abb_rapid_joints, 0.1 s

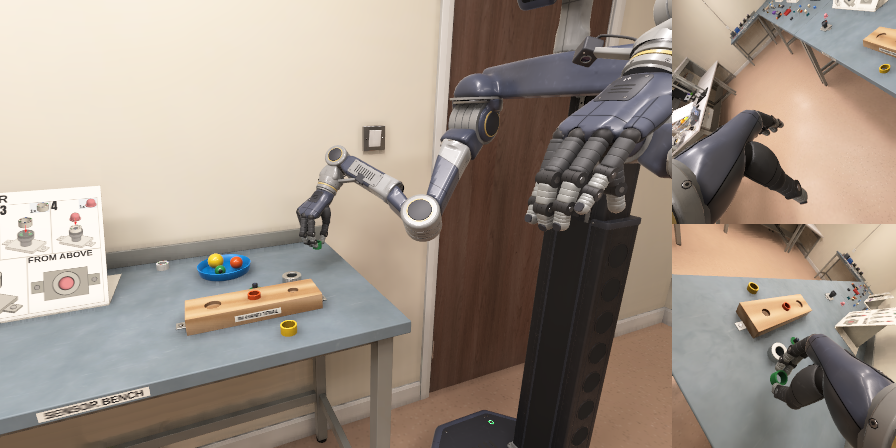R joints -17 46 69 97 -7 -106 -78, 485 -322 96, 0 0 -100, 89 45 0, 18, tips 15 29 124, 24 61 125, 7 62 125, -10 43 56, -22 42 51. L joints 69 72 -34 116 71 -115 23, 396 337 334, 0 0 -100, -100 0 0, 96, tips 15 12 123, 21 -106 124, 4 -106 125, -13 -107 122, -28 -104 102. Torso joints 630. Base. Camera 780 612 439, -34 -90 -29, -93 36 -2
T_ROB_R: MoveAbsJ [-16.5,46.1,68.6,97.0,-6.9,-106.0,-77.9], vmax, fine, tool0;
T_ROB_R: g_MoveTo 17.7;
T_ROB_R: Set_thumb [15.0,28.8,124.2];
T_ROB_R: Set_index [23.6,61.1,125.3];
T_ROB_R: Set_middle [6.6,62.0,124.9];
T_ROB_R: Set_ring [-10.0,43.4,55.7];
T_ROB_R: Set_little [-21.7,41.6,51.2];
T_ROB_L: MoveAbsJ [69.0,71.7,-34.4,116.4,70.9,-115.3,23.5], vmax, fine, tool0;
T_ROB_L: g_MoveTo 96.0;
T_ROB_L: Set_thumb [15.1,12.0,123.1];
T_ROB_L: Set_index [21.1,-105.7,124.2];
T_ROB_L: Set_middle [4.0,-106.2,125.3];
T_ROB_L: Set_ring [-12.5,-106.9,121.5];
T_ROB_L: Set_little [-28.1,-104.4,102.2];
Set_torso [630.3];
Set_base [0.0,0.0,0.0];

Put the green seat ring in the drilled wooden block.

T_ROB_R: MoveAbsJ [-18.8,46.7,66.9,94.5,-6.9,-104.7,-76.8], vmax, fine, tool0;
T_ROB_R: g_MoveTo 2.9;
T_ROB_R: Set_thumb [15.9,38.0,121.7];
T_ROB_R: Set_index [22.7,56.5,124.1];
T_ROB_R: Set_middle [6.4,57.4,123.5];
T_ROB_R: Set_ring [-10.3,42.9,55.8];
T_ROB_R: Set_little [-21.2,41.1,51.7];
